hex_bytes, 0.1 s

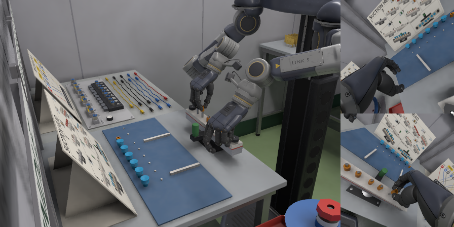R 105 503 1068, 0 100 0, -90 0 -44, 7, tips 15 35 124, 24 56 125, 6 57 125, -10 43 56, -22 42 51. L 128 492 770, 0 100 1, 90 0 43, 38, tips 14 -20 125, 24 -73 126, 6 -73 125, -10 -40 66, -21 -39 59. Base. Camera 625, -2 45 90, 100 3 0

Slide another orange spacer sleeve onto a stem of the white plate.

8067FA814800800800FFF800800800800800800800800800800800800800800800800800800800800800995800800800800800800800800800800800800800800800800800800
